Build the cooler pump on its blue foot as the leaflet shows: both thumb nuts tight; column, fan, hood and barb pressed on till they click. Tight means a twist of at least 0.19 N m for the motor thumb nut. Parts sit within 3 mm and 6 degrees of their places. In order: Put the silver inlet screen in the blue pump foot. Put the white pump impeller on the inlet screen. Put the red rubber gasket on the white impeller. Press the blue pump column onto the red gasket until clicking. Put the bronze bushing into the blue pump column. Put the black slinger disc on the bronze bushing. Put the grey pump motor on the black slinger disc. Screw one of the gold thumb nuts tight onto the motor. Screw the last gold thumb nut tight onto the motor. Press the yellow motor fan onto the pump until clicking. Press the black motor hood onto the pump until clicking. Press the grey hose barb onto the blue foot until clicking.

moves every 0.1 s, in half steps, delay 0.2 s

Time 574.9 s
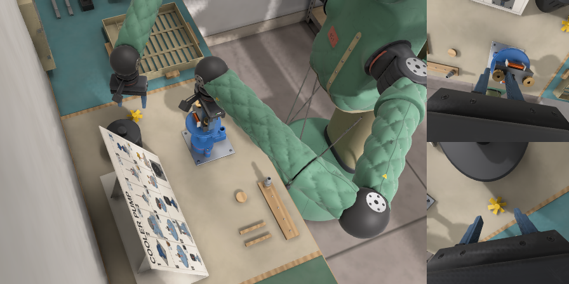C558 R447805481499600500400499505068e493712594 L508776445500600500451500587033e599736360

L500496504500388500500e494490506
L500494504500390502500e494488506
L502496502500390502500e494488506
L502496502500396500500e494490504
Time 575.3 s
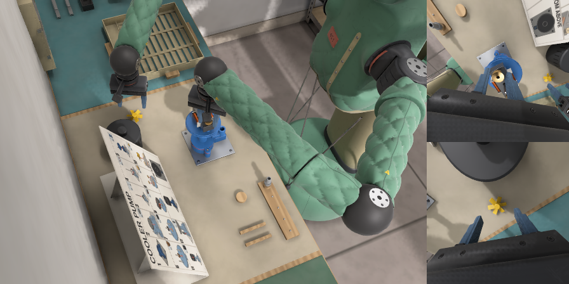C558 R447805481499600500400499505068e493712594 L508776445500600500402500522033e600732360

L500496502500436500500e492496504
L500498502500476500500
L502498502
L502496504500500500482
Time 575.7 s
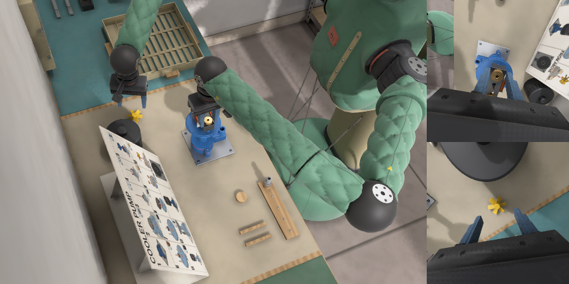C558 R447805481499600500400499505068e493712594 L508775445500600500410500456033e601728361

hold
hold
hold
hold
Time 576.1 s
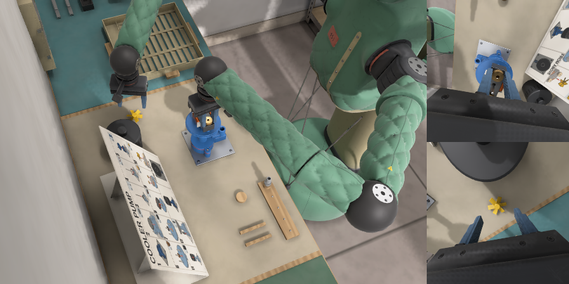C558 R447805481499600500400499505068e493712594 L508776446500600500411500454024e601728361

hold
L500496502500546502500
L500496502500590502500
L500496502500610500500e486522502
L500496502498610500500e486518504
